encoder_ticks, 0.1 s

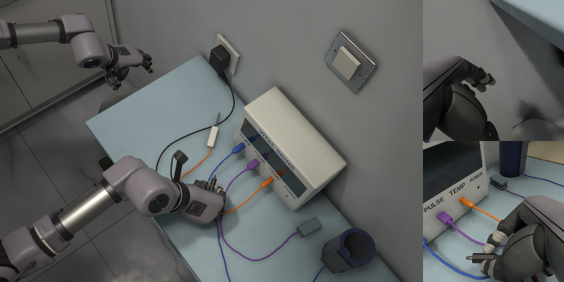R joints 1 25 95 2 -58 90, 532 -457 888, 50 32 -81, 37 -92 -14, 1, tips 14 34 125, 21 55 126, 5 44 68, -12 42 60, -27 39 54. L joints 30 -16 40 153 36 -160, 594 -12 734, 0 0 -100, -100 0 0, 96, tips 15 12 123, 26 -105 124, 5 -106 125, -16 -106 122, -40 -102 103. Torso joints 516. Camera 270 -651 1855, 31 27 -91, 79 -61 9
2058,2328,3129,2074,1390,3076,1,14,34,125,21,55,126,5,44,68,-12,42,60,-27,39,54,2389,1870,2507,3789,2458,232,96,15,12,123,26,-105,124,5,-106,125,-16,-106,122,-40,-102,103,516

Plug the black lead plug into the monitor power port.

2080,2337,3100,2055,1383,3114,0,16,40,123,21,49,124,5,44,68,-12,42,59,-27,39,53,2390,1870,2506,3789,2458,233,96,15,12,123,26,-105,124,5,-106,125,-16,-106,122,-40,-102,103,516
